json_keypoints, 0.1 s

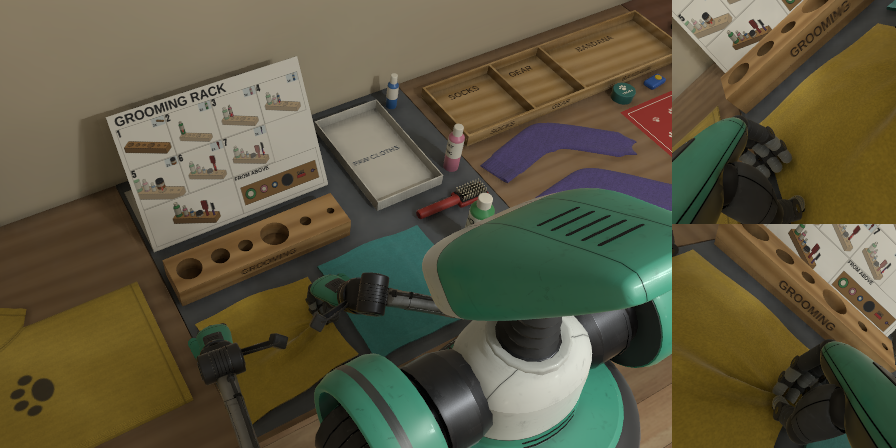R 427 32 17, 1 5 -100, 100 8 1, 0, tips 17 46 119, 21 61 125, 4 60 124, -12 58 122, -28 60 109. L 436 239 17, 1 -5 -100, -98 17 -2, 35, tips 15 -22 125, 21 -74 126, 4 -71 126, -12 -70 122, -28 -71 109. Base. Camera -240 456 1272, 53 -35 -77, -53 -85 3
{"right": {"points": [425.3, 26.3, 136.7, 416.6, 31.7, 16.7, 436.6, 33.3, 17.0], "thumb": [17.2, 45.9, 119.4], "index": [21.1, 61.0, 124.5], "middle": [3.9, 59.8, 123.7], "ring": [-12.3, 57.9, 121.9], "little": [-27.7, 59.8, 109.4]}, "left": {"points": [435.2, 244.1, 136.8, 408.9, 243.4, 16.5, 463.5, 233.8, 17.4], "thumb": [15.1, -21.9, 124.6], "index": [20.9, -73.9, 125.6], "middle": [4.2, -70.8, 125.6], "ring": [-12.3, -69.6, 121.7], "little": [-27.7, -71.4, 109.3]}, "base": [0.0, 0.0, 0.000]}

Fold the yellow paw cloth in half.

{"right": {"points": [425.8, 26.6, 133.4, 416.6, 31.7, 13.5, 436.6, 33.3, 13.7], "thumb": [19.0, 61.6, 111.6], "index": [19.7, 45.3, 119.5], "middle": [4.7, 53.7, 121.8], "ring": [-12.3, 57.1, 121.9], "little": [-27.7, 59.7, 109.4]}, "left": {"points": [435.5, 244.4, 134.2, 417.3, 242.2, 14.1, 455.0, 235.5, 14.6], "thumb": [15.1, -26.1, 124.5], "index": [20.9, -67.9, 125.6], "middle": [4.2, -68.0, 125.7], "ring": [-12.3, -67.5, 121.7], "little": [-27.7, -70.2, 109.3]}, "base": [0.0, 0.1, 0.000]}
